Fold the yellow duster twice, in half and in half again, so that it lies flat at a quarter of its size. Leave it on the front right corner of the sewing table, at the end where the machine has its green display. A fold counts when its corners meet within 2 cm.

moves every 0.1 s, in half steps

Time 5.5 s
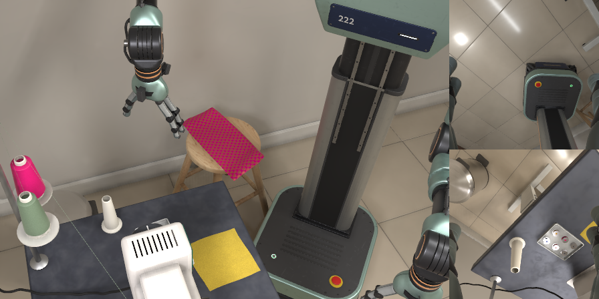C547 R460721478500600500591500459126t500425646i512574647m488574647e463634553 L598747368500600500409500541126t500575645i512426647m488426647e631696440

R503496504 L502498501
R503492504e500496500 L502494501
R503480504e500486500 L502482501e499482497
R503464504e502470501 L504466502e501466498
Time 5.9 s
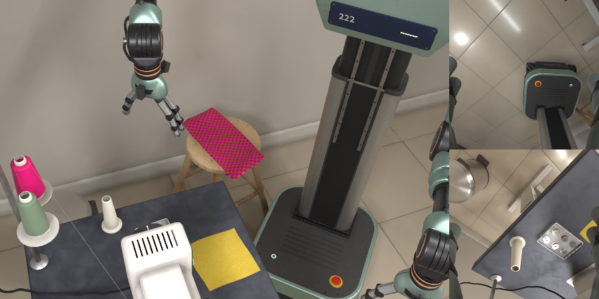C547 R460718478500600500591500459126t500425646i512574647m488574647e463632553 L598744368500600500409500541126t500575645i512426647m488426647e631694440

R503450504e497446496 L504454502e501456498
R504442505e494428490 L504444502e499452497
R504442505e495434493 L502444501e499454497
R503446504e499450497 L502448501e499454497
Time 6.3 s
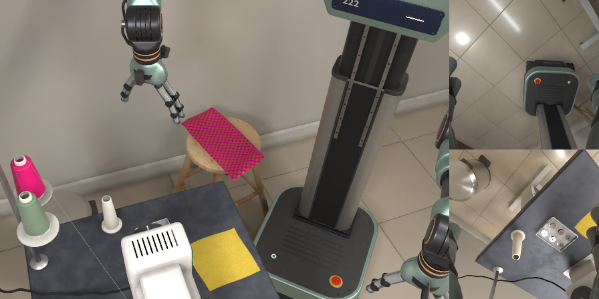C547 R460707478500600501591500459126t500425646i512574647m488574647e463619551 L598733368500600500409500541126t500575645i512426647m488426647e631685440

R503452504e500456500 L502454501e499454497
R502452505e500454500 L502454501e499454497
R503454506e502460501 L502456501e499454497
R503462506e508486511 L504464502e500456500
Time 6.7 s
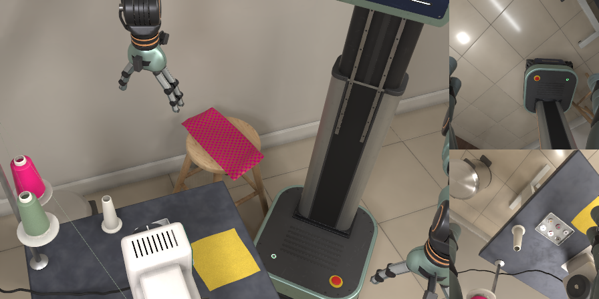C547 R460698478500600501591500459126t500425646i512574647m488574647e463609552 L598724368500600500409500541126t500575645i512426647m488426647e631675440

R504476505e506500510 L504480502e500472500
R503490504
hold
hold
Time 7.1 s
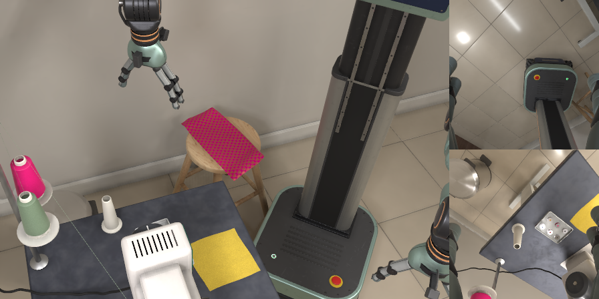C547 R460696478500600500591500459126t500425646i512574647m488574647e464610553 L598722368500600500409500541126t500575645i512426647m488426647e631671440

hold
R505498503t500501500i500499500m500499500
R509504500500496500500t500509500i500491500m500491500
R514510494499494502500t500512500i500488500m500488500
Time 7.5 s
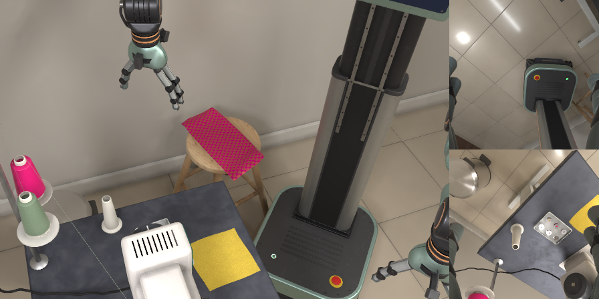C547 R461697478501600500592499461120t500430646i512568647m488568647e465616554 L598722368500600500409500541126t500575645i512426647m488426647e631671440

R519514490497494501500t500511500i500489500m500489500
R521518486500492500500t500508499i500490499m500490499
R529528479500488500500t500506500i500489500m500489500
R541538470497484501500t500506500i500489500m500489500
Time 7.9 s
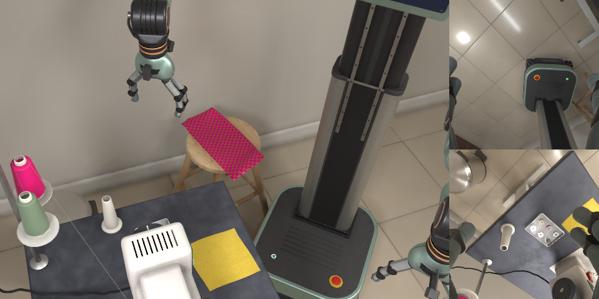C547 R466703474501600499595499468096t500441646i512554647m488554647e474639554 L598722368500600500409500541126t500575645i512426647m488426647e631671440

R547544464497480501500t500506500i500488500m500488500
R548544462497480501500t500507500i500489500m500489500
R547544464497480501500t500508500i500489500m500489500
R548544465497480501500t500509500i500488500m500488500
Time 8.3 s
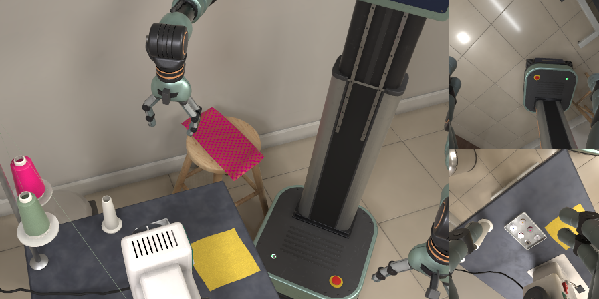C547 R475713465501600497598498482074t500450646i512541647m488541647e491662545 L598722368500600500409500541126t500575645i512426647m488426647e631671440

R549544463497480501500t500509500i500488500m500488500
R548544462497480501500t500509500i500488500m500488500
R548544462497480501500t500509500i500488500m500488500
R545542463497480501500t500511500i500488500m500488500
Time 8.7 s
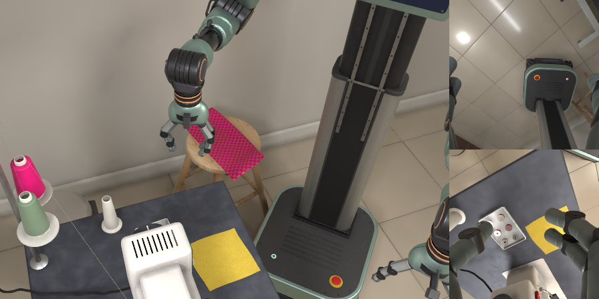C547 R485723457502600496600498497049t500461646i512527647m488527647e508675535 L598722368500600500409500541126t500575645i512426647m488426647e631671440

R546540461497480501500t500512500i500494500m500494500
R548540462497480501500t500512500i500495500m500495500
R550542461496480500500t500513500
R548540462496480500500t500505498i500494498m500494498
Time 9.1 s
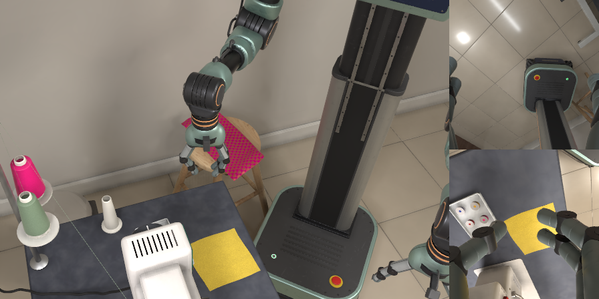C547 R495732448503600494599498512028t500475646i512521647m488521647e523680526 L598722368500600500409500541126t500575645i512426647m488426647e631671440

R548538462497480501500t500502500i500499500m500499500
R548540460497480501500t500505499i500497499m500497499
R548538462498482499500t500513497i500493498m500493498
R548538460496482498500t500501500i500501500m500501500
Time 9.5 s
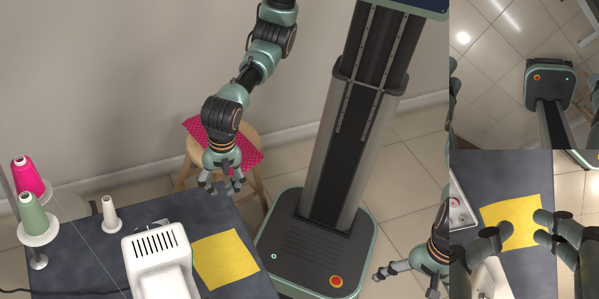C547 R505741440504600493596498527015t500483644i512515645m488515645e534681517 L599722368500600500409500541126t500575645i512426647m488426647e631671440

R548538460496480500500t500498501
R548538460497480501500
R544532464497482501500
R537526470497484501500
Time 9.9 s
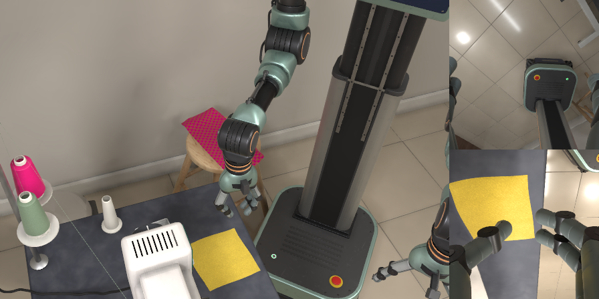C547 R515749431505600492592498540023t500479645i512519646m488519646e542680510 L599722368500600500409500541126t500575645i512426647m488426647e631671440

R523516483
R510506494498496499500
hold
hold
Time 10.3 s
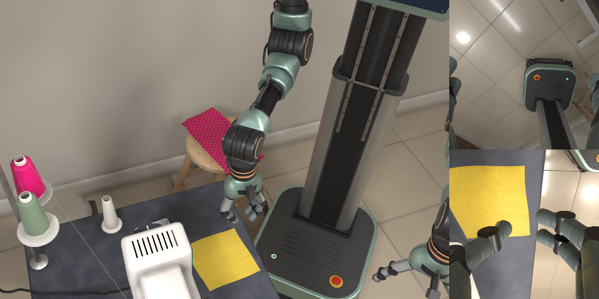C547 R517750429506599491590498543023t500479645i512519646m488519646e543680507 L599722368500600500409500541126t500575645i512426647m488426647e631671440

hold
hold
R501498503
R500496504
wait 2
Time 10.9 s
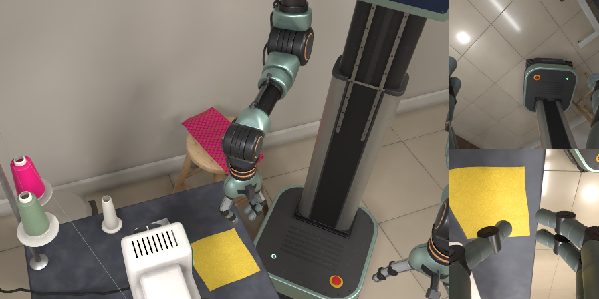C547 R517750430506599491590498543023t500479645i512519646m488519646e543680508 L599722368500600500409500541126t500575645i512426647m488426647e631671440

hold
R503516490502500501500
R507536479504500502500
R509552471504498502500
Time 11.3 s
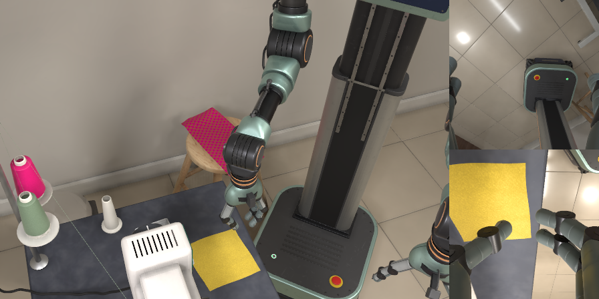C547 R518755427505600493590498543023t500479645i512519646m488519646e543679504 L599722368500600500409500541126t500575645i512426647m488426647e631671440

R509560471504496502500
R507564479504496502500
R505564487505498503500
R503554495507498504500
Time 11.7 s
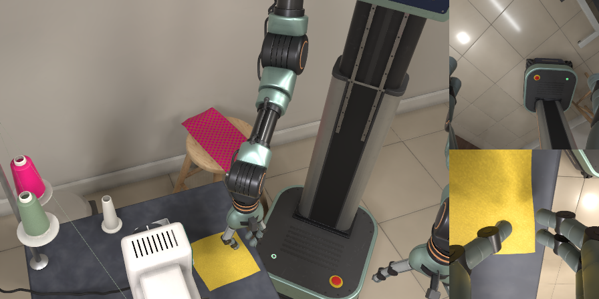C547 R519769422504600498589498545023t500479645i512519646m488519646e538675493 L599722367500600500409500541126t500575645i512426647m488426647e631671440

R501544498509498505500
R502532501
R502522501
hold
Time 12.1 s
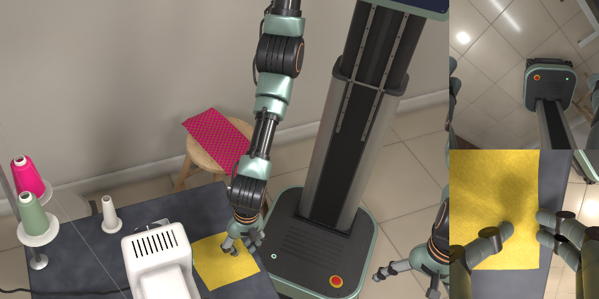C547 R519775421501600500589499545021t500481644i512519646m488519646e534671485 L599722368500600500409500541126t500575645i512426647m488426647e631671440

R502508508
Rt500497502i500501501m500501501
hold
Rt500501502i500498501m500497501
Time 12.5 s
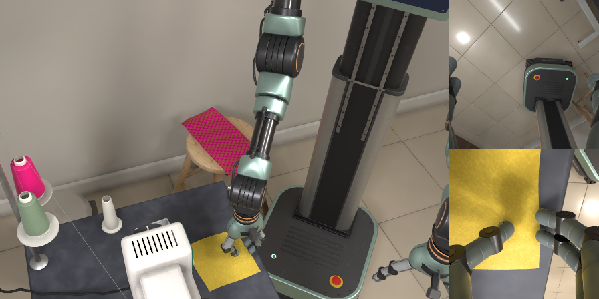C547 R518775421501600500589499545021t500482645i512519646m488519646e534671484 L599722368500600500409500541126t500575645i512426647m488426647e631671440

Rt500502501i500496500m500496500
R504506509t500503501i500495500m500495500
Rt500504501i500495500m500495500
Rt500503501i500495500m500495500
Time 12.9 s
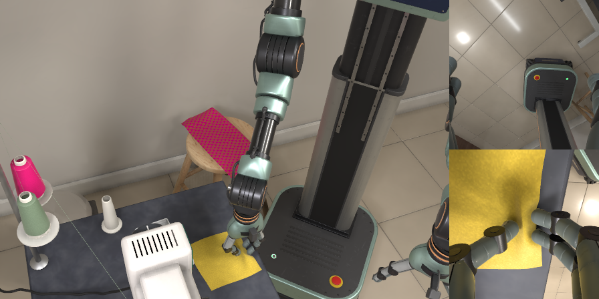C547 R519775421501600500589499545011t500487645i512514646m488514647e534671484 L599722368500600500409500541126t500575645i512426647m488426647e631671440

Rt500503501i500495500m500495500
Rt500503501i500495500m500495500
Rt500503501i500495500m500495500
R502504508t500503501i500496500m500495500
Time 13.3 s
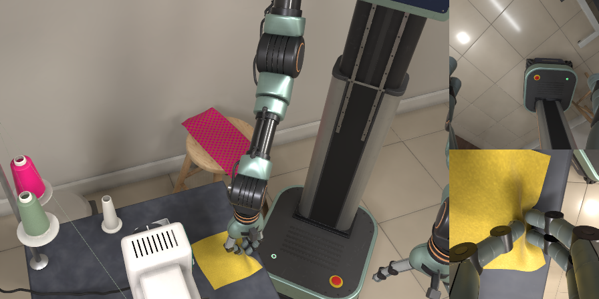C547 R519775421501600500589499545000t500492645i512509646m488509646e534671485 L599722368500600500409500541126t500575645i512426647m488426647e631671440

Rt500503501i500496500m500495500
Rt500503501i500496500m500495500
Rt500504501i500495500m500495500
Rt500499500i500494500m500494500
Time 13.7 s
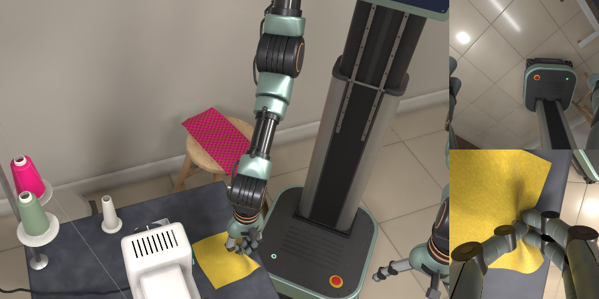C547 R519774421501600500589499546000t500494646i512507648m488507648e534671485 L599722368500600500409500541126t500575645i512426647m488426647e631671440

Ri500493499m500493499
R502504508t500504498i500496498m500495498
R497488505504500497500m500497498
R494470503503500495500
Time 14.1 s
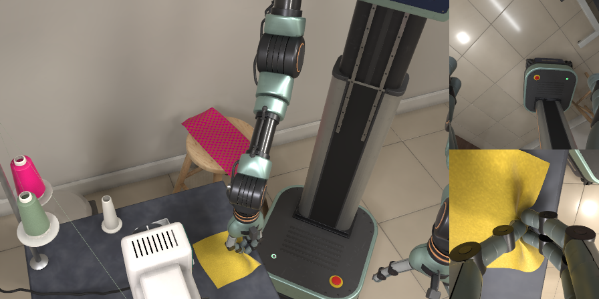C547 R519773422503600502589497545000t500493646i512505647m488506648e535671485 L599723367500600500409500541126t500575645i512426647m488426647e631671440

R486452497503500495500
R481448497501500498500
R470458488498500504500
R465478486497500505500
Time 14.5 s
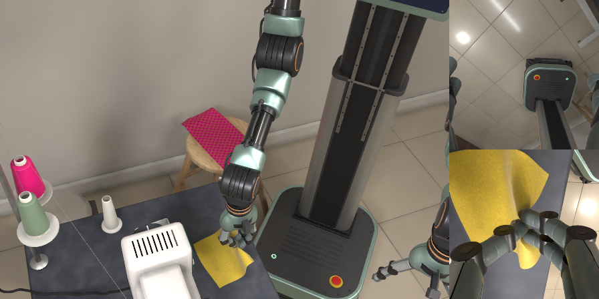C547 R514764420503600501589497545000t500494646i512506647m488506648e535673488 L599722368500600500409500541126t500575645i512426647m488426647e631671440

R474490489
R489496494499500502500
hold
hold
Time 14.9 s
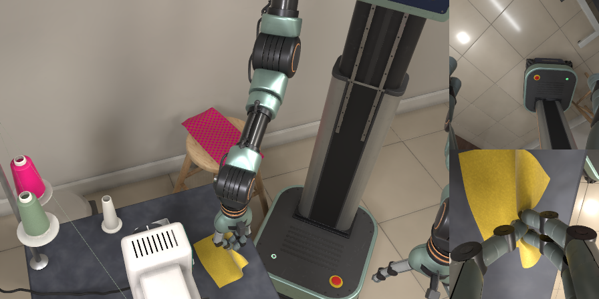C547 R511764418502600501589498545000t500494646i512506647m488506648e533672487 L598722367500600500409500541126t500575645i512426647m488426647e631671440

hold
hold
R503498504
hold
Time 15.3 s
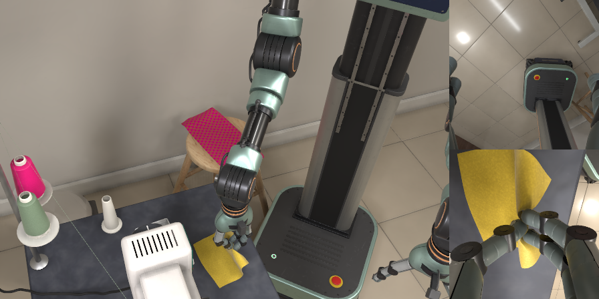C547 R511764418502600501589498545000t500494646i512506647m488506648e533672487 L599722368500600500409500541126t500575645i512426647m488426647e631671440

hold
hold
hold
R493516501500498500500
R485534499500496500500
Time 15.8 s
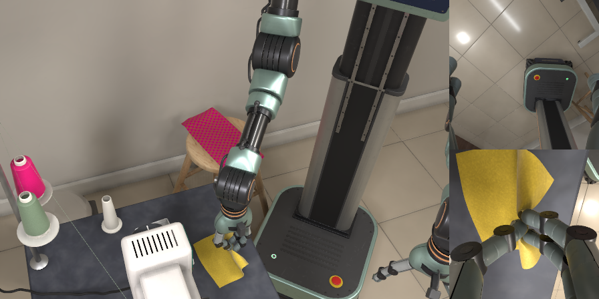C547 R511766418502600501589498546000t500494646i512506647m488506648e532672486 L599722368500600500409500541126t500575645i512426647m488426647e631671440

R482540495500494500500
R487532495
R492516498499498502500
hold
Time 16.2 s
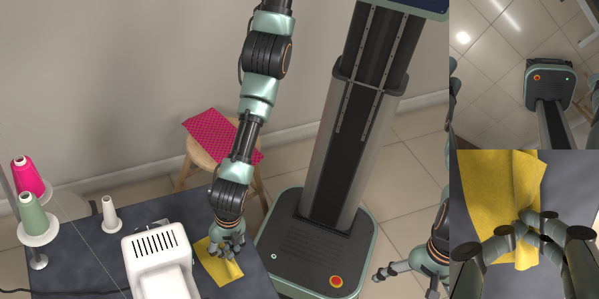C547 R508772417501600501587498549000t500494646i512506647m488506648e526665477 L598723367500600500409500541126t500575645i512426647m488426647e631671440

hold
hold
hold
hold
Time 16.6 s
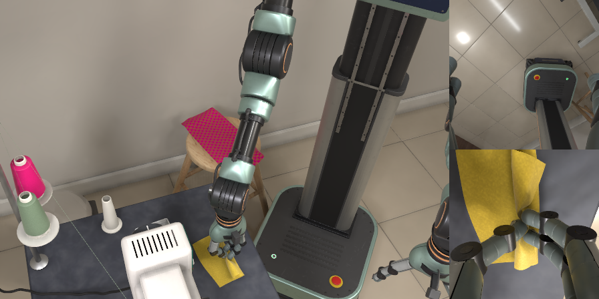C547 R508772417501600501587499549000t500494646i512506647m488506647e526665477 L599722368500600500409500541126t500575645i512426647m488426647e631671440

hold
Ri500498499
Rt500498499i500503499m500502499
Rt500490500i500510500m500510500
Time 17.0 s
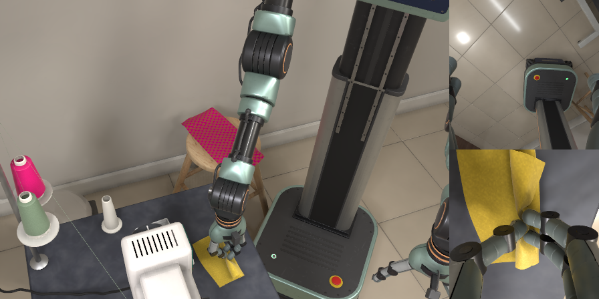C547 R508772417501600501587499549000t500493645i512507647m488507647e526665477 L598722368500600500409500541126t500575645i512426647m488426647e631671440

Rt500485500i500513500m500514500
Ri500512500m500512500
hold
hold
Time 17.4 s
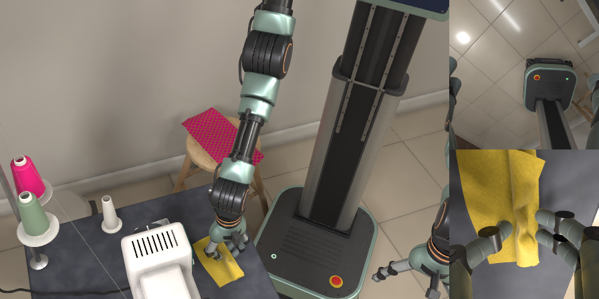C547 R508772417501600501587499549023t500479646i512520647m488520647e526665477 L599722368500600500409500541126t500575645i512426647m488426647e631671440

Ri500501500
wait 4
R501496503e499504502 L501500503
Re505520512 L501508503e499508497
Re509536521 L501516503e499518497
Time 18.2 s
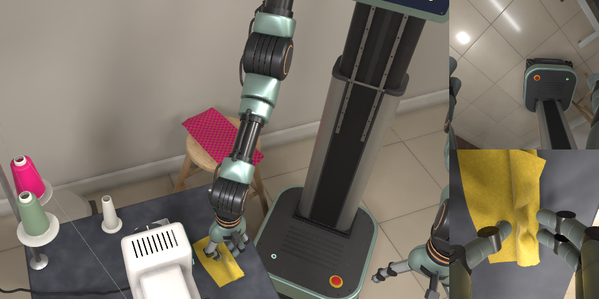C547 R508772417501600501587499549024t500479646i512520647m488520647e527667478 L599724368500600500409500541126t500575645i512426647m488426647e631672440

Re512544524 L501524503e499524497
R501496503e512548524 L501528503e499530497
Re511550522 L501532503e499532497
Re510550519 L500534500e499536497
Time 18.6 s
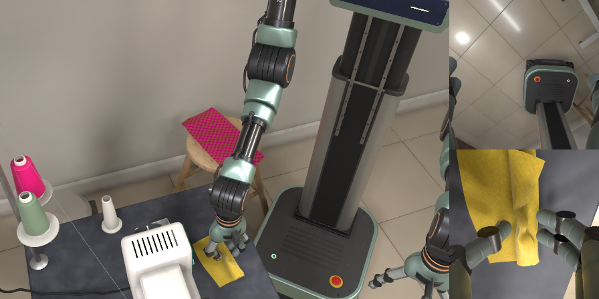C547 R508772417501600501587499549024t500479646i512520647m488520647e530678484 L599731368500600500409500541126t500575645i512426647m488426647e631679440

Re509544514 L500532500e497534496
Re506536510 L501528503e499530497
Re502528505 L501522503e499524497
R501500503 L501516503e499516497
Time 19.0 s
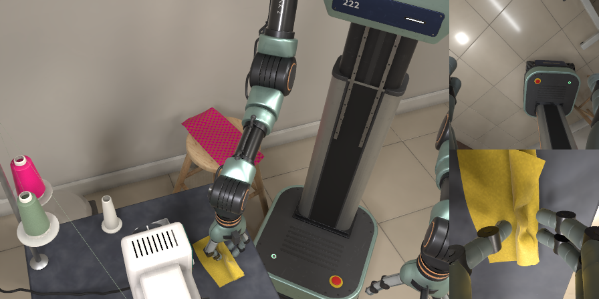C547 R508772417501600501587499549024t500479646i512520647m488520647e532686488 L599737368500600500409500541126t500575645i512426647m488426647e631685440

hold
hold
hold
hold
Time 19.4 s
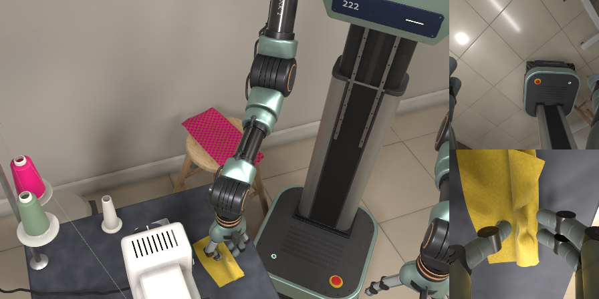C547 R508772417501600501587499549024t500479646i512520647m488520647e533687488 L599737368500600500409500541126t500575645i512426647m488426647e631686440

R490500497
R482504491499498497500
R479502489
R476500490
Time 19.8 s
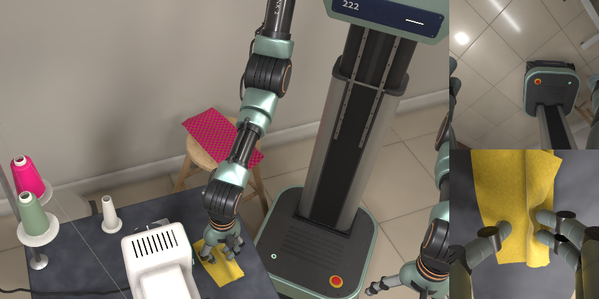C547 R504773415502600501587498549024t500479646i512520647m488520647e529685485 L599737368500600500409500541126t500575645i512426647m488426647e631686440

R478500490
R479500489
R477500488
R476496490
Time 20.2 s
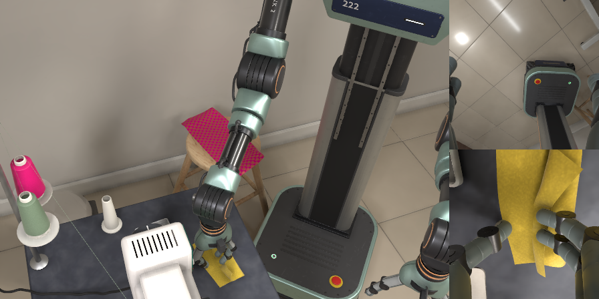C547 R499773412502600501587498549024t500479646i512520647m488520647e524682480 L599737368500600500409500541126t500575645i512426647m488426647e631686440

R476478494500502500500
R479460498500508500500
R487454502500520500500
R497458505500532500500
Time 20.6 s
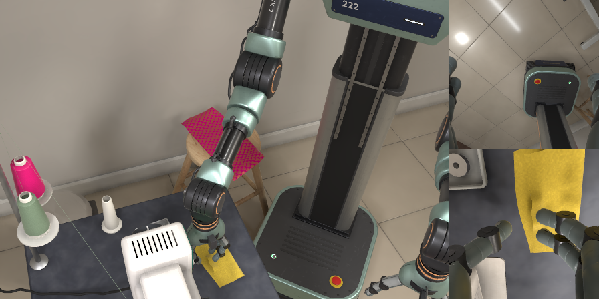C547 R496766411502600501591498540024t500479646i512520647m488520647e523682481 L598737368500600500409500541126t500575645i512426647m488426647e631686440

R502468508500536500500
R502474508500538500500
R503482506500538500500
R503488504500538500500
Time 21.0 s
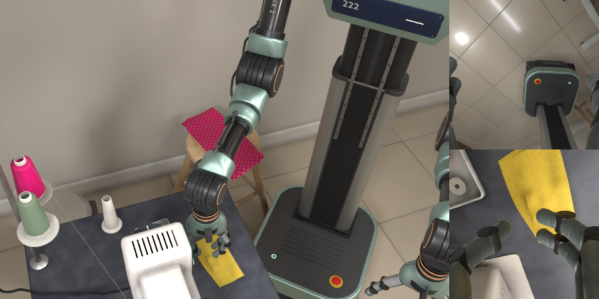C547 R496761412502600500599498513024t500479646i512520647m488520647e524684484 L599737368500600500409500541126t500575645i512426647m488426647e631686440

R504490505502536501500
R504490502502536501500
R505490503500538500500
R505490503500538500500
